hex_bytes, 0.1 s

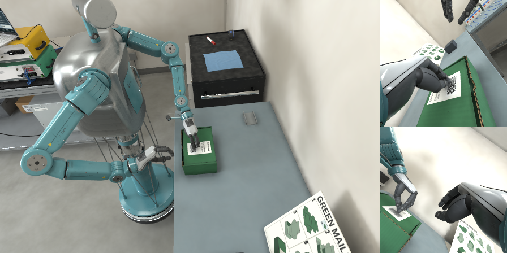R -166 803 642, 81 53 25, 51 -85 16, 14, tips 15 33 124, 21 61 125, 4 62 125. L -64 897 766, 14 93 -34, -35 37 86, 0, tips 14 -48 121, 22 -49 125, 4 -48 123. Base. Camera 988, -7 70 71, 100 9 0

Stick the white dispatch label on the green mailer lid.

800800800800800800DC680080080080080080080080080087C82A7FF800800800FFF800800800800800800800800800800800800
